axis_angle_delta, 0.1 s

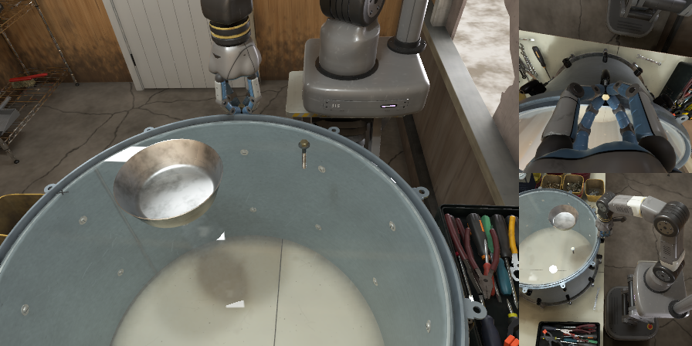R 301 -203 367, 0 0 -100, 60 80 0, 9, tips 0 -11 121, 11 0 122, 0 12 122, -11 0 121. Camera 822 -83 751, -68 -13 -72, -11 99 -8

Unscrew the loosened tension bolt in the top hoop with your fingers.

position: 0.1 0.0 0.1; rotation: -0.01 0.02 1.00 1.5; gripper: 0.0; thumb: 0.0 1.7 -1.1; index: -2.5 0.0 -1.8; middle: 0.0 -2.5 -1.8; ring: 2.4 0.0 -1.6
